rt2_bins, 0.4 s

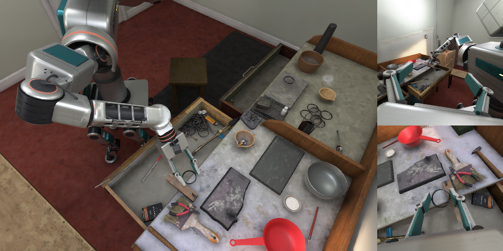R 439 -703 176, 36 -51 -78, -83 -56 -2, 57. L 443 71 488, -22 -97 -7, -96 23 -19, 144. Camera 396 -1033 1007, 6 56 -83, 99 -10 1

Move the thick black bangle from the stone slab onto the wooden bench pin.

0 99 125 104 126 124 110 169 128 128 128 128 128 128 0
